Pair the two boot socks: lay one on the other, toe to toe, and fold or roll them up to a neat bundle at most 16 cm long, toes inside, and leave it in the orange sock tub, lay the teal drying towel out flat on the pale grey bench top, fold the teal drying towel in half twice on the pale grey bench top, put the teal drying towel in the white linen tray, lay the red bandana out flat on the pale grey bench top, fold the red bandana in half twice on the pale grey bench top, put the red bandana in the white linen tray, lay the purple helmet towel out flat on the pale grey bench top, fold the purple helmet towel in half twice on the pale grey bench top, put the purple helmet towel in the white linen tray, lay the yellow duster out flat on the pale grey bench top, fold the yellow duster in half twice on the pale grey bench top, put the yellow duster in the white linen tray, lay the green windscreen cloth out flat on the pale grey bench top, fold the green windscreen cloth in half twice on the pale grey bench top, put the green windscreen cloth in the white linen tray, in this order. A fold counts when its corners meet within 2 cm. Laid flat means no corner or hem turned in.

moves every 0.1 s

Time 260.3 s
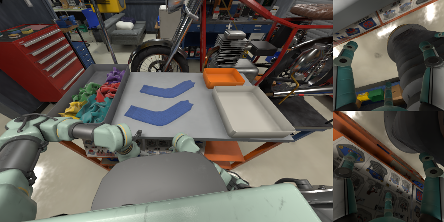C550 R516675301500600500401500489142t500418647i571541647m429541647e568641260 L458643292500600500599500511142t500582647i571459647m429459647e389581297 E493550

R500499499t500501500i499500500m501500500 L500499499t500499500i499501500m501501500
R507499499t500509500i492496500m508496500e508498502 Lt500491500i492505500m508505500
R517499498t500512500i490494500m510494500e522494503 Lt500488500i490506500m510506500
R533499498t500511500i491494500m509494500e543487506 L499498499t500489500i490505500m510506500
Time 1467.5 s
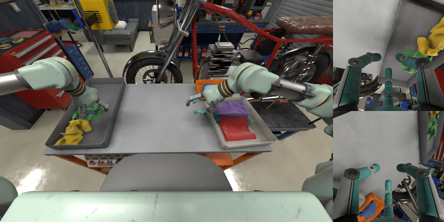C552 R530602336445581521458452577044t500469646i526515646m474515646e624560290 L416607337499597523434517427037t500527646i523486646m478487646e362544278 E500552

R500498498499502503500 L491509492503476499500t500498499i498501499m503502499
R500498498499502503500 L492509492503476499500t500494499i493504498m508504498
R500498498498502503500 L492508493503476499500t500503502i504498503m494497503
R500498499498501503500 L492508492503476499500
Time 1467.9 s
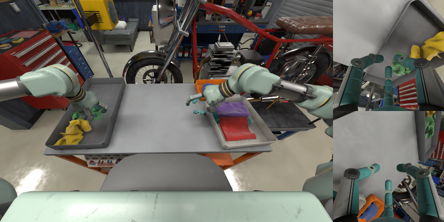C552 R530602336443579521462452579044t500469646i526515646m474515646e624561289 L413610334493596526456520412029t500523646i520489645m482490645e362545276 E500552

R500498499498501503500 L492508493503476499500
R500498498499501503500 L491509493502477499500
R500498498499502503500 L491509494502477500500t500501500m499499500
R500498498499502503500 L490509494502477500500
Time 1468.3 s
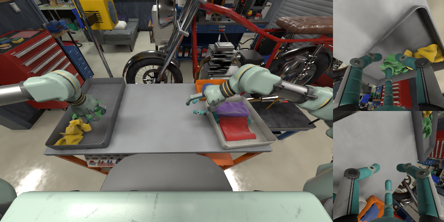C552 R530602336440578520464452580044t500469646i526515646m474515646e625562288 L409613332487596525481523405037t500526647i523487647m477487647e361546275 E500552

R500498498499502503500 L490509495503476500500
R500498498498501503500 L490510495503476499500
R500498498498501503500 L490510496503476499500
R500497499498501504500 L489510496504477499500
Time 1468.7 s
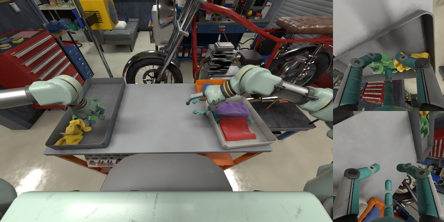C552 R530602336438576520467452581044t500469646i526515646m474515646e625562288 L406616331482595524504525403037t500526647i523487647m477487647e361547276 E500552

R500497499499502504500 L489510497505477500500
R500497499499502504500 L489510496506477500500
R500497498499502503500 L488510497506477501500
R500497498498501503500 L487510497506477501500
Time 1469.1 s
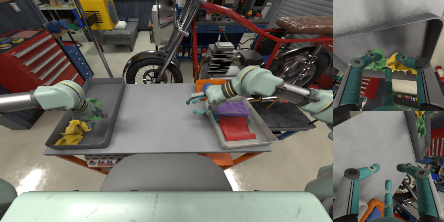C552 R530601336436574520471452583044t500469646i526515646m474515646e626563286 L402620330476594524529531409037t500527647i523487647m477487647e361548276 E500552

R500498498498501503500 L486511497507477501500
R500498499498502504500 L486510497507477500500
R499498499 L486510497507477500500
R499498499499502504500 L486511496507477500500
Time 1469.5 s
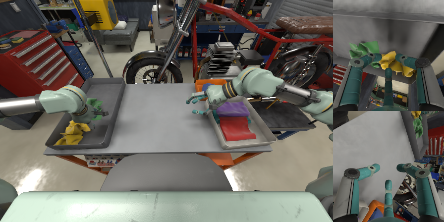C552 R529600336433572519474453584044t500469646i526515646m474515646e627563285 L397624330468592524553538424037t500527647i523487647m477487647e361550276 E500552

R499498499499502504500 L487512496507477501500e503502506
R499498499498502504500 L487513497507477501500
R500497499498502503500 L487514497506477501500
R500498499498501503500 L487515497506477501500
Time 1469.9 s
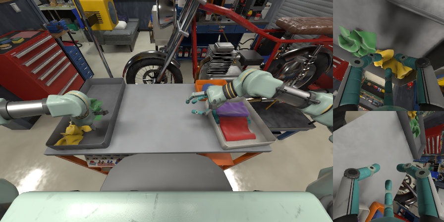C552 R529600336431569520478454586044t500469646i526515646m474515646e627564285 L392629329462590521570543444037t500527647i523487647m477487647e362551277 E500552

R500498498498501503500 L487516497507477501500
R499497498498502504500 L487517497507479501500
R499496498497504508500 L487521499505484500500
R499494498495506512500 L487525500503490500500
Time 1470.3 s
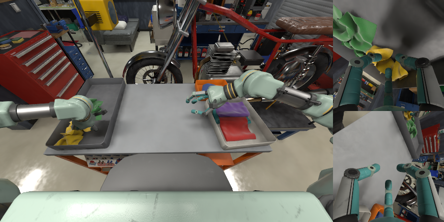C552 R529600336427566520483455588044t500469646i526515646m474515646e628565283 L388636328457588518580547464037t500527647i523487647m477487647e363554278 E500552

R499495498494506513500 L489524502502495500500
R499495498494505511500 L492521502
R499496498496503507500 L495512501
L497506500500500500500
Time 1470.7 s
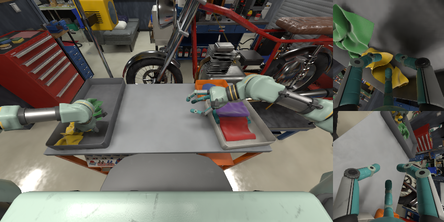C552 R528598335421558520493459591044t500469646i526515646m474515646e629567280 L385642329456588518581547467037t500527647i523487647m477487647e363558279 E500552

hold
hold
hold
L500501499
L499503500
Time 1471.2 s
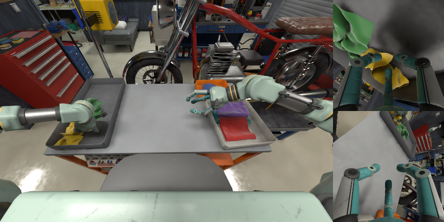C552 R528598335421558520493459591044t500469646i526515646m474515646e629567280 L385643329456588517582547466037t500527647i523487647m477487647e363558279 E500552

L497506500
L495507501
L492505502
L490502503
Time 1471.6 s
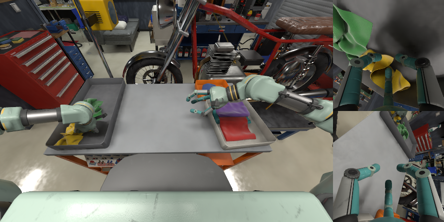C552 R528598335421558520493459591044t500469646i526515646m474515646e629567280 L383645330456588517581547466037t500527647i523487647m477487647e363559279 E500552

L488500504
L489500504
L490500503
L493499502
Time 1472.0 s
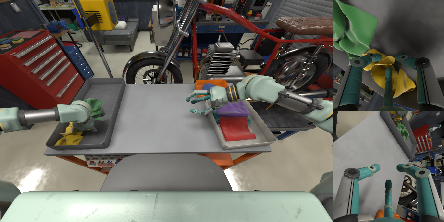C552 R528598335421558520493459591044t500469646i526515646m474515646e629567280 L379646331456588517581547466037t500526646i523487647m477487647e362559278 E500552

L496499500
hold
L499499499
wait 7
L500500499500500499500t500496500i495503500m504502500
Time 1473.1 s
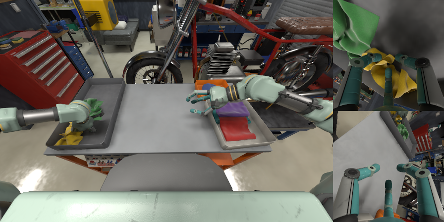C552 R528598335421558520493459591044t500469646i526515646m474515646e629567280 L378646332456588517582547466037t500526646i523487647m477487647e362559277 E500552

L501500498499500498500
L502501498499500497500t500496500i495503499m504502500
L504501498499500496500i498501499
L504501498499500496500t500494498i491505496m508505497
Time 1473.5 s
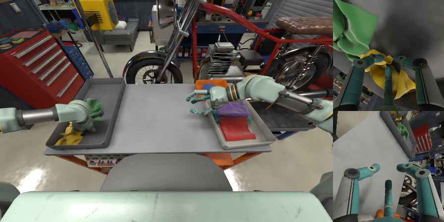C552 R528598335421558520493459591044t500469646i526515646m474515646e629567280 L379646331459590516583545466027t500522646i518490646m481489647e362559277 E500552

L504501498498500496500t500489495i484509492m515509492
Lt500485493i480511489m520511489
L502499499
Lt500494498i492504496m508504496
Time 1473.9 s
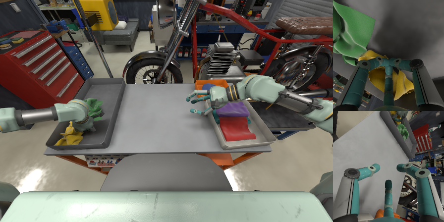C552 R528598335421558520493459591044t500469646i526515646m474515646e629567280 L380647331462591515584541465000t500509641i505499640m493498641e362559276 E500552

Lt500500501i496501499m504501499
Lt500503503i499499502m501499501
Lt500504503i501498502m499498502
Li501498502m499498502
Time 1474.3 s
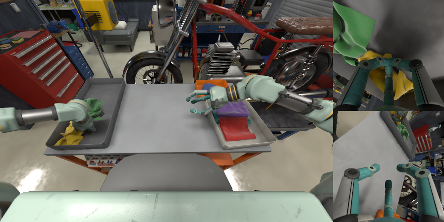C552 R528598335421558520493459591044t500469646i526515646m474515646e629567280 L380647331462591515584541465000t500510643i505498642m493497642e362559276 E500552

Lt500499500i498500500m502500500
L501499499t500492497i491504495m509504495
L502499498t500490495i488506492m512506492
L503500498t500491496i489506493m511506493
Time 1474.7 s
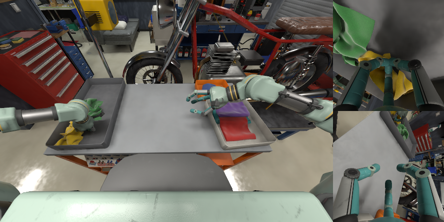C552 R528598335421558520493459591044t500469646i526515646m474515646e629567280 L380647331462591515584541465000t500509643i504498642m494497642e362559276 E500552

L503500497t500492496i489506493
L503500497t500502504i503498505m497498505
L503500497
L503500498t500500502i501499503m499499503
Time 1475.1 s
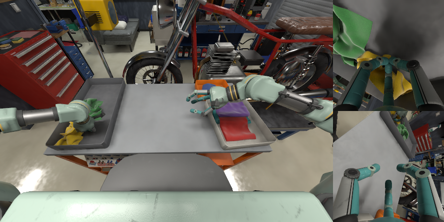C552 R528598335421558520493459591044t500469646i526515646m474515646e629567280 L381648330462591515584541465003t500510647i507496646m492496646e362559277 E500552

L503500498t500496501i497502501m503501501
L503499498t500495500i496503500m504502500
L503499498t500495500i495503500m504502500
Lt500494499i494504499m506503499
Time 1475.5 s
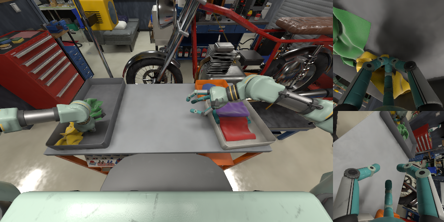C552 R528598335421558520493459591044t500469646i526515646m474515646e629567280 L382648330462591515584541465000t500507648i506496649m493496648e362559277 E500552

Lt500493499m507504499
Lt500495498i494504496m505503497
Lt500490495i486509491m513508492
Lt500483491i478514485m520513486
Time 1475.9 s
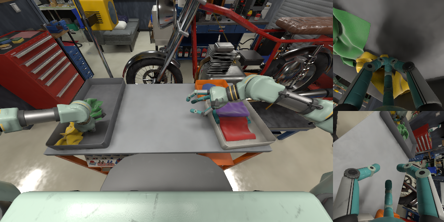C552 R528598335421558520493459591044t500469646i526515646m474515646e629567280 L382648330462591515584541465000t500506648i505496649m494496648e362559277 E500552

R500499499 Lt500480489i475516482m524514483
hold
Lm523514483
L500499499
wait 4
L499497499t500482489i476515482
L498495500t500492493i486509488m513508489
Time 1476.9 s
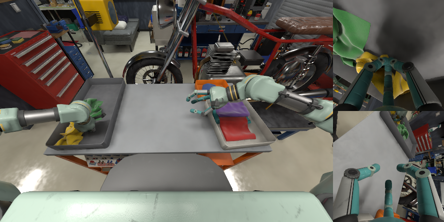C552 R528598335421558520493459591044t500469646i526515646m474515646e629567280 L382648330462591515584541465000t500505648i505496649m494496648e362559277 E500552

L498491500t500511498i506498496m494497497
L498489501t500520499i520489498m481489498
L498487500t500522500i521488500m480488500
L499486499t500517500
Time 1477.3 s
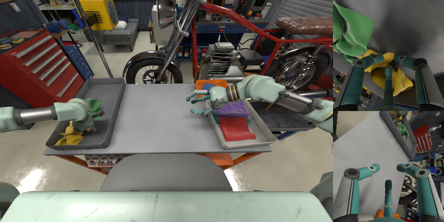C552 R528598335421558520493459591044t500469646i526515646m474515646e629567280 L381645330462591515584541465034t500526647i521487647m478487646e362558276 E500552

L501486498i509495500
L502487498t500503500
L502489498
L503492498
